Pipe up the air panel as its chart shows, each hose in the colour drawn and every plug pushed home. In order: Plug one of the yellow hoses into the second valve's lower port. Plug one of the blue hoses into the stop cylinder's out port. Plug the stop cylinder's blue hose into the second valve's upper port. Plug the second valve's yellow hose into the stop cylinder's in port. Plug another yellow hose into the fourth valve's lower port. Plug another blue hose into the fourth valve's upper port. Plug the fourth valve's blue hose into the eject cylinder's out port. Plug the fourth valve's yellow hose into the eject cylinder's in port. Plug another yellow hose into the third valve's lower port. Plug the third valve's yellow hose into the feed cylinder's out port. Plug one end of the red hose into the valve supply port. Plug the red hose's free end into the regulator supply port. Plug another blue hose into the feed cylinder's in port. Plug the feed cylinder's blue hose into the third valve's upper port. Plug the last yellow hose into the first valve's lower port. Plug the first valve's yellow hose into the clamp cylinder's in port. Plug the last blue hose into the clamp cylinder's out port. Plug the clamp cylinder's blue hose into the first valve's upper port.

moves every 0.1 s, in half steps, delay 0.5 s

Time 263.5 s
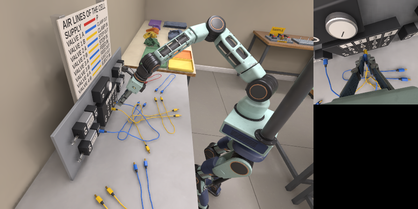C539 R460643431448585505510500600013e568552468

hold
R492500501
R484500502
R482500502
R484500502
R484498502
R484498502500500502500
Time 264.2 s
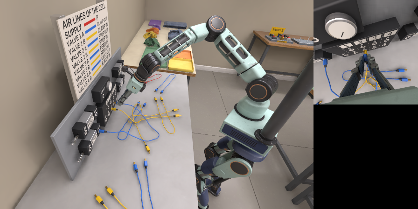C539 R460643431447585505510500600013e568552468

R484498502
R482498502500500504500
R478498502
R480498504
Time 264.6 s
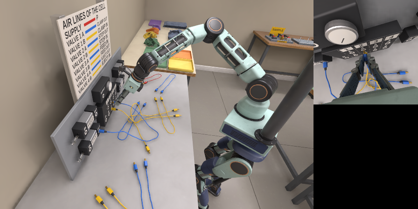C539 R456643432447585505510500600013e566555467

R478498504501500506500
R476498505
R482498504
R480498504
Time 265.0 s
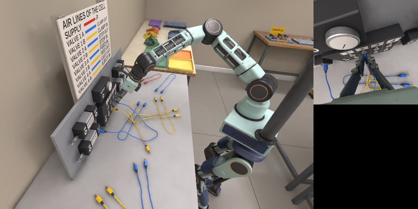C539 R454643432447585505510500600013e565556466

hold
hold
R490498503
R498500502
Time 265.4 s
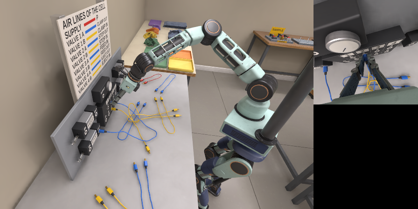C539 R452643432447584505510500600013e564557466

R500500500
R500500500500500502512
hold
hold
hold
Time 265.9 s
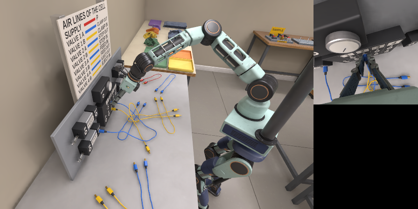C539 R452643432447584505510500600013e564556466

R502498500
R514482498e513488507
R532464497e529472511
R557448490500494500500e550456517
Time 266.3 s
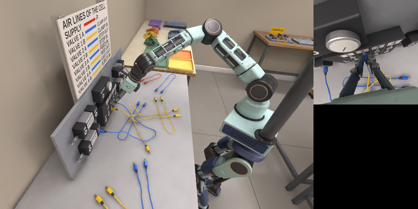C539 R452643432445584505510500600023e565555466

R578448479500482500500
R593470464500464498500
R599498449500450498500e566490549
R598514443500440498500
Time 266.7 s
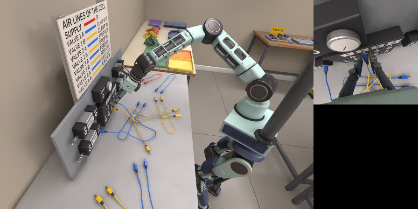C539 R453641432445583505509500600025e566554467

R596518441500436498500
R588518440498434496500e533556567
R580520439498434496500e519576566
R572520442500434498500e504586558
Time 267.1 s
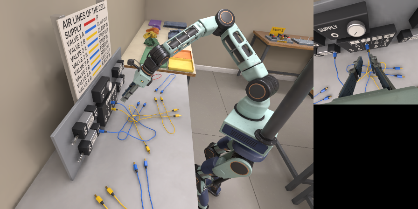C539 R469632427444583498496500600025e579545471

R562518443500434498500
R550520444500432498500
R536520446500432498500
R520518448500434498500
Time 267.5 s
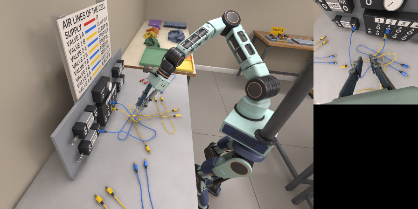C539 R490635415451584475452499588025e590550484

R507518449500436498500e427576478
R489520453500436498500e415574461
R475520454500436500500e409558441
R469520455500434500500e407544424
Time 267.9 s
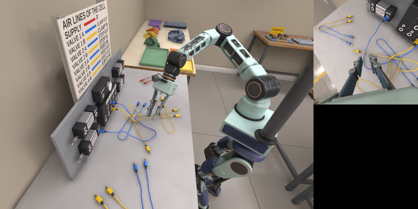C539 R504640401472584454413499550025e586571493

R469524457502438500500e412536413
R476540466502452502500e434536427
R483556476500468502500e458540450
R491556489500484502500
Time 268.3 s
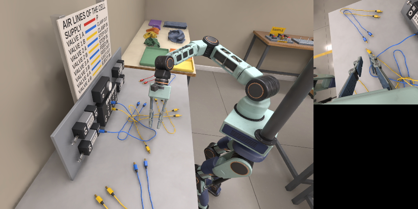C539 R504643391498584446400500503025e568586485

R496544496
R500526502
R500506500500500502500
hold
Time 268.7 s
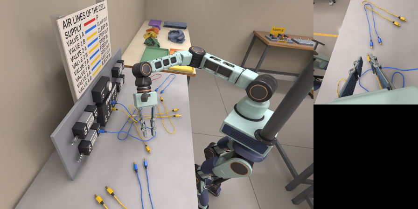C539 R499649383519585450406501465025e555592472

hold
R500520500
R502542500
R502546500
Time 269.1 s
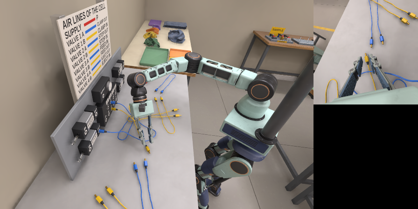C539 R498659382523585452409500458025e552597468

R500536498
R500522500
R500512500
hold
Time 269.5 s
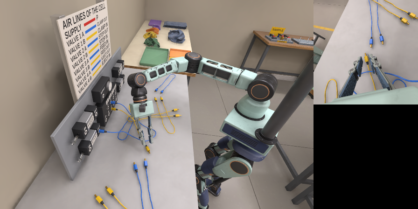C539 R498660382522585452409500458025e552598468

hold
R500504500502500500490
R500504500502500500490
R500504500500500500490
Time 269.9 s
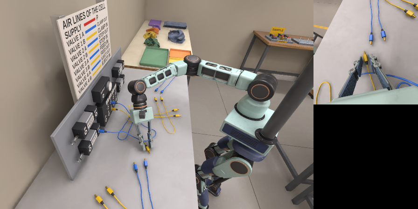C539 R498668381522585452409500458025e552601468

R502502502500500500484
hold
R500502500
hold
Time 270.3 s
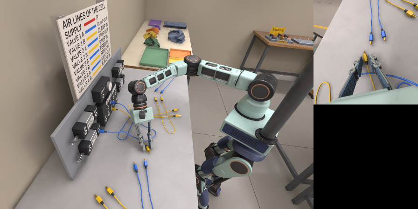C539 R498668381522585452409500458024e552601468

hold
R498480502e498496504
R496456504500504500500e503480506
R490432501504516502500e505458508
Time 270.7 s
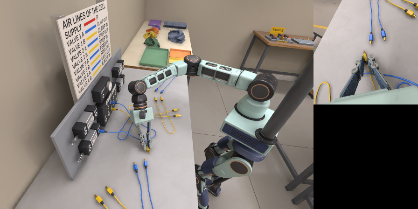C539 R498668381522585452409500458014e552601468

R483428496508532503500e509440511
R479448488512546503500e511436509
R476470484514556502500e506438499
R476484482516560500500e505438491
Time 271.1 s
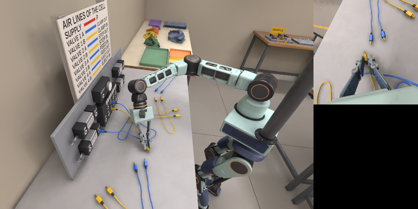C539 R498666382522585452409500459013e552601468

R474484481516560500500e500434478
R474486481516560498500e494434464
R474486481514560497500e493436456
R472484479512564497500e490440449
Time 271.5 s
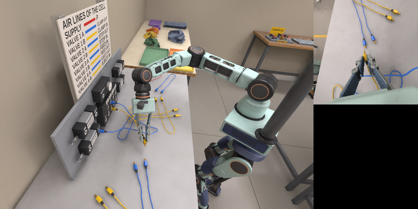C539 R493653380505589456401500490013e555586470

R472484481510562497500e490450445
R470482479506562497500e490456443
R469480477504562498500e490462441
R469480475500562500500e492464441
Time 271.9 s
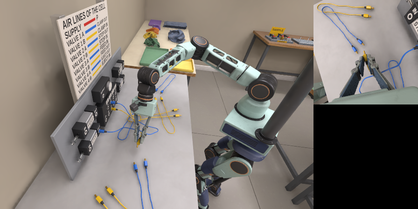C539 R488649375489594468406501535013e554572463

R467480473498562504500e496466442
R463478472495562511500e500466446
R461476470494560517500e502466445
R458474468495558525500e505464439
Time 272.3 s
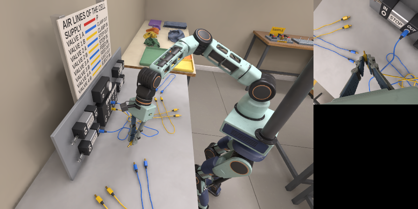C539 R482646371480596479428500569013e552564454

R458478468495554529500e505470431
R453496473497546526500e494490430
R446520482500536520500
R443546492499522512500
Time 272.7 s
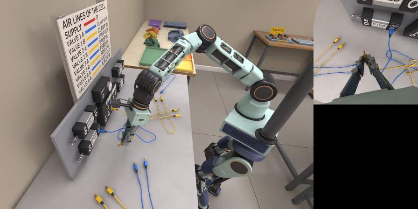C539 R474642366469594489466500594013e551557441

R448558502
R456546507
R466526504
R482510502
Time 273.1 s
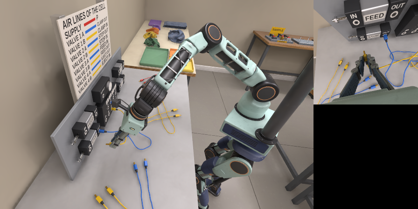C539 R464639360450587502503500600013e551552427

hold
hold
hold
R500500500500502500500
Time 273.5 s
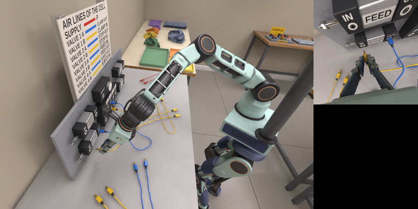C539 R453649359448585505509500600013e545562419

hold
R494502501
R486502502
R482502502
R484500500
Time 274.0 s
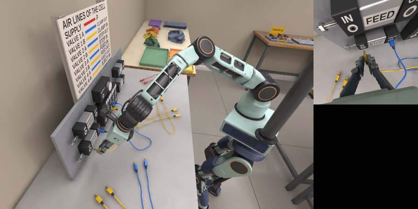C539 R452650360447585505509500600013e545563419

R484498500
R484498502
R484500504500500502500
R481500506500500504500
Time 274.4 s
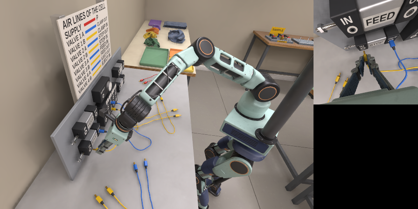C539 R451650360447585505510500599013e544564418

R479500506
R479498506500500504500
R477498509
R475498509e496512502
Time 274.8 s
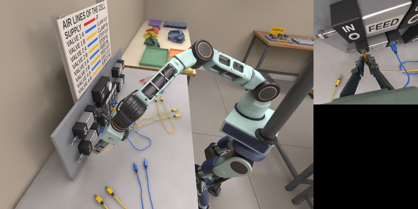C539 R448650360448585505510500599013e544566417

R481498508501502506500
R479498508
hold
R479498510
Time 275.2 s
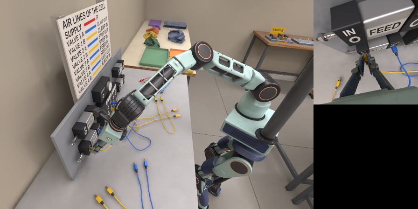C539 R446650360447585505510500600013e543567416

hold
hold
R488500505
R498500502
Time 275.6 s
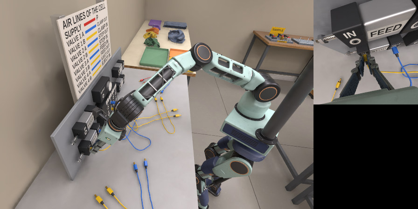C539 R445650360447585505510500599013e543568416

R500500502
R498500502500500502512
hold
hold
hold
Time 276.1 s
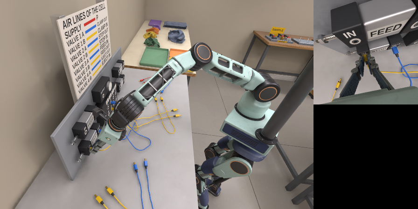C539 R445650360446584505510500599013e543568416

R504496500
R514482498
R528466499
R549450509500504500500
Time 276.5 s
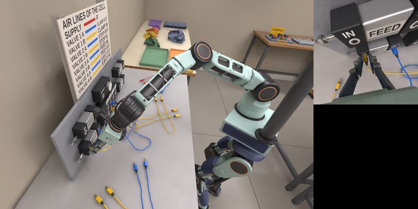C539 R445650361445583505510500599025e543567417

R563446527500510498500e532436533
R563462558502518498500e533442541
R555488585502526498500e531452543
R551504599500530498500e531458543
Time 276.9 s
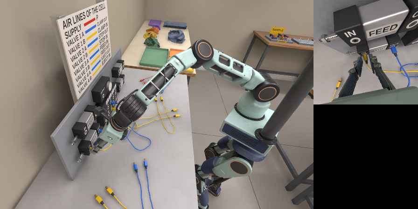C539 R447647360445583505510500599025e544565417

R547508602500530498500e531466541
R547510602500532498500e528470537
R547510602500532498500e528472535
R545510602500532498500e530472533
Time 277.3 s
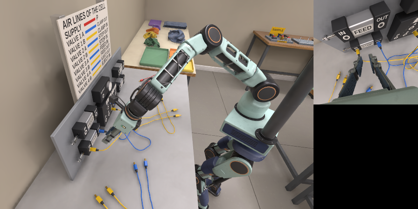C539 R460638369446583511520500598025e550553424

R545510602502532498500e529476531
R547510600502530498500
R547508600500530498500
R547508600500532498500
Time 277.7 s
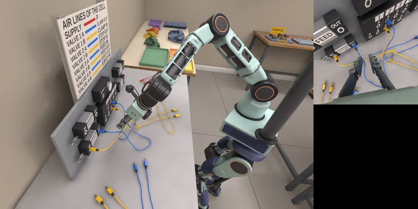C539 R471640393450583523544501590025e559542435

R547510600500532498500e527486529
R547510598500530498500e528488531
R547508602500530498500e529488529
R547508602500530498500e529488527
